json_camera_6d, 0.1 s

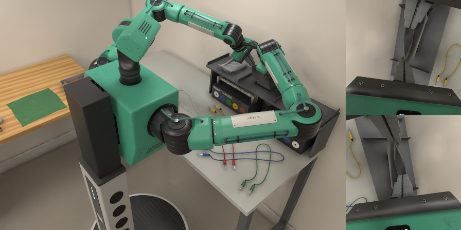R 444 -205 1393, 30 27 92, 65 -76 2, 2. L 382 -253 1449, 59 49 64, -62 78 -2, 2. Base. Camera 1891, 0 -77 -64
{"right": {"position": [0.444, -0.205, 1.393], "rotation": [-0.703, -0.587, 0.401, 0.646, -0.763, 0.017], "gripper": 0.002}, "left": {"position": [0.382, -0.253, 1.449], "rotation": [0.514, 0.386, -0.766, -0.623, 0.782, -0.024], "gripper": 0.002}, "base": [0.000, 0.000, 0.000]}

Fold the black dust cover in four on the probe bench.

{"right": {"position": [0.446, -0.242, 1.368], "rotation": [-0.693, -0.600, 0.400, 0.676, -0.734, 0.068], "gripper": 0.000}, "left": {"position": [0.383, -0.290, 1.425], "rotation": [0.525, 0.374, -0.764, -0.653, 0.753, -0.079], "gripper": 0.000}, "base": [0.000, 0.000, 0.000]}
